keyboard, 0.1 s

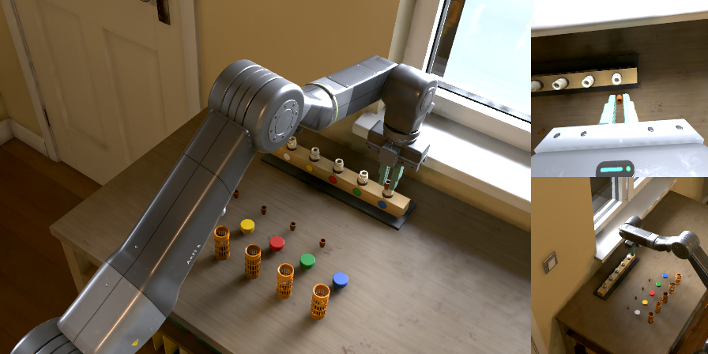R 275 835 843, 0 100 0, 81 0 -58, 12. Base. Camera 940, 2 70 71, 100 -3 0

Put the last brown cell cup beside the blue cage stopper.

> a9 f4 s16 x3
